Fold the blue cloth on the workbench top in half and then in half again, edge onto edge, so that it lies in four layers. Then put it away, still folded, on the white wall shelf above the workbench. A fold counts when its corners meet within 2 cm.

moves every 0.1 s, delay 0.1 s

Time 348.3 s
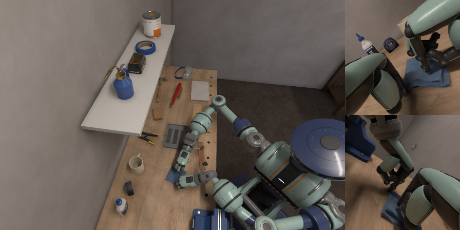C550 R514781370478588458459453422000t521544580i517548625m506544575r490540566e583738476 L514785351478598499598522504000t521456580i517452624m506457575r490460566e603742290

R500507501
R500506501
R499504501
hold
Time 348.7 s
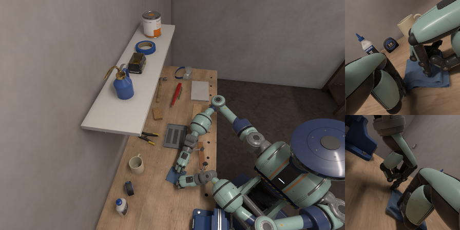C550 R514784370479588458459453422000t521544580i517548625m506544575r490540566e582738475 L514785351478598499598522504000t521456580i517453624m506457575r490460566e603742290

Li499494502
hold
R500501502
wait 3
R500501502
R501501503
R501501503
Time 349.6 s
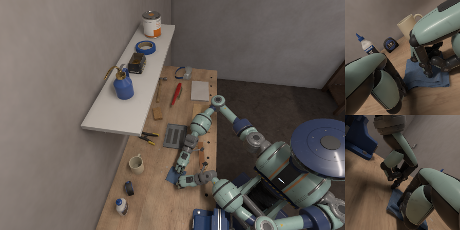C550 R514784370479588458459453422000t521544580i517548625m506544575r490540566e582738476 L514785351478598499598522504000t521456580i517452625m506457575r490460566e603742290

R501501504
R501501504
R502501504
R502501503
